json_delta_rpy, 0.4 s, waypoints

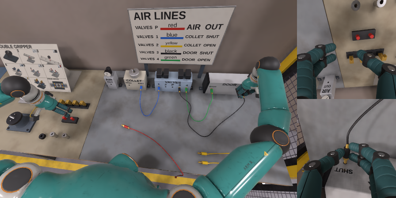R 581 -571 62, 10 -10 -99, -16 98 -12, 7, tips 0 -12 146, 12 13 147, -12 11 147. L 348 321 164, 10 -1 -99, 16 99 1, 40, tips 0 29 145, 12 -28 147, -12 -28 146. Base. Camera 106 -171 732, 51 14 -85, 13 -99 -8

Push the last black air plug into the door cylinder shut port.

{"right": {"position": {"x": 5.0, "y": -0.3, "z": -0.2}, "rotation": {"roll": -0.1, "pitch": 0.0, "yaw": 0.0}, "grip": 0.00, "thumb": {"thumb_x": 0.0, "thumb_y": 5.6, "thumb_z": -2.4}, "index": {"index_x": 0.0, "index_y": -4.8, "index_z": -1.9}, "middle": {"middle_x": 0.0, "middle_y": -4.7, "middle_z": -1.5}}, "left": {"position": {"x": -0.1, "y": 0.0, "z": 0.0}, "rotation": {"roll": -0.1, "pitch": -0.1, "yaw": 0.0}, "grip": 0.31, "thumb": {"thumb_x": 0.0, "thumb_y": 0.1, "thumb_z": 0.0}, "index": {"index_x": 0.0, "index_y": -0.5, "index_z": -0.1}, "middle": {"middle_x": 0.0, "middle_y": 0.4, "middle_z": -0.1}}, "base": {"forward": -0.1, "left": 0.0, "turn_left": 0.0}}
